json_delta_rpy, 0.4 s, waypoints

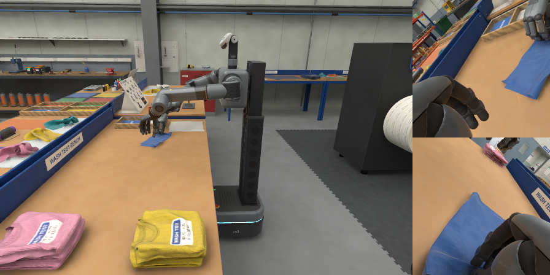R 537 75 24, 5 13 -99, 37 92 13, 0, tips 17 42 121, 24 57 124, 6 57 124, -13 56 121. L 546 437 144, 6 -6 -100, -71 70 -9, 36, tips 17 -21 123, 26 -73 125, 6 -73 124, -15 -73 121. Base. Camera 299 1761 606, -4 -94 -35, -100 4 1

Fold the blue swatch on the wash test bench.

{"right": {"position": {"x": -3.9, "y": -10.0, "z": 3.5}, "rotation": {"roll": 0.5, "pitch": -0.5, "yaw": 0.0}, "grip": 0.23, "thumb": {"thumb_x": -0.4, "thumb_y": -16.8, "thumb_z": 2.2}, "index": {"index_x": 1.2, "index_y": 10.7, "index_z": 0.4}, "middle": {"middle_x": 0.0, "middle_y": 10.7, "middle_z": 1.0}, "ring": {"ring_x": -1.4, "ring_y": 12.7, "ring_z": 0.0}}, "left": {"position": {"x": -0.1, "y": -0.2, "z": 0.1}, "thumb": {"thumb_x": 0.1, "thumb_y": 0.2, "thumb_z": 0.0}, "index": {"index_x": 0.4, "index_y": 0.0, "index_z": 0.0}, "middle": {"middle_x": 0.0, "middle_y": -0.1, "middle_z": 0.0}, "ring": {"ring_x": -0.5, "ring_y": 0.0, "ring_z": 0.0}}, "base": {"forward": 0.1, "left": 0.0, "turn_left": 0.0}}
